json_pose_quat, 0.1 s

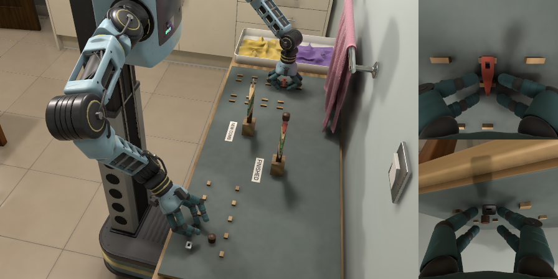R 312 -388 39, 69 -13 -71, 19 98 0, 31, tips 19 -24 131, 19 23 131, -19 24 131, -19 -24 131. L 442 390 7, 0 0 -100, 100 5 0, 27, tips 19 21 109, 19 -22 109, -19 -21 110, -19 21 109. Base. Camera 527 -1064 976, -20 73 -66, 96 27 2
{"right": {"position": [0.312, -0.388, 0.039], "rotation": [0.380, 0.087, 0.920, -0.036], "gripper": 0.031, "thumb": [0.019, -0.024, 0.131], "index": [0.019, 0.023, 0.131], "middle": [-0.019, 0.024, 0.131], "ring": [-0.019, -0.024, 0.131]}, "left": {"position": [0.442, 0.390, 0.007], "rotation": [0.001, -0.690, -0.724, 0.000], "gripper": 0.027, "thumb": [0.019, 0.021, 0.109], "index": [0.019, -0.022, 0.109], "middle": [-0.019, -0.021, 0.110], "ring": [-0.019, 0.021, 0.109]}, "base": [0.000, 0.000, 0.000]}

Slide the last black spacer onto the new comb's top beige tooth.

{"right": {"position": [0.312, -0.387, 0.038], "rotation": [0.380, 0.088, 0.920, -0.035], "gripper": 0.009, "thumb": [0.019, -0.016, 0.131], "index": [0.019, 0.018, 0.131], "middle": [-0.019, 0.016, 0.131], "ring": [-0.019, -0.016, 0.131]}, "left": {"position": [0.443, 0.390, 0.007], "gripper": 0.016, "thumb": [0.019, 0.016, 0.109], "index": [0.019, -0.017, 0.109], "middle": [-0.019, -0.015, 0.109], "ring": [-0.019, 0.016, 0.109]}}
